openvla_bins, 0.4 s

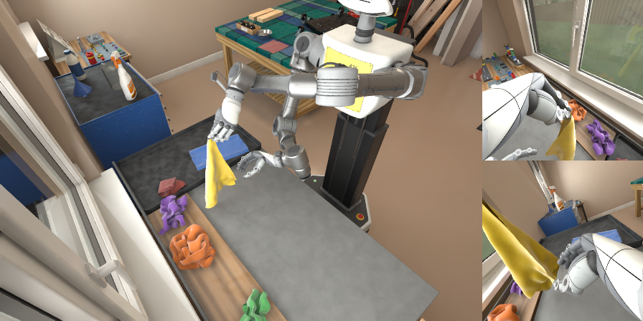R 9 46 1169, -74 66 13, -44 -62 64, 32, tips 15 27 134, 25 75 135, 7 75 135, -11 75 132. L -100 -85 987, -51 66 56, -15 -70 70, 0, tips 17 -44 135, 25 -52 135, 7 -51 136, -11 -52 131. Base. Camera 1061, -7 -69 -72

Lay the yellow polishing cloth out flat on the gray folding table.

123 133 129 128 128 128 79 128 128 128 128 128 128 128 128 128 128 128 128 128 128 128 128 128 128 0 128 128 128 128 128 128 128 128 128 128 128 128 128 128 128
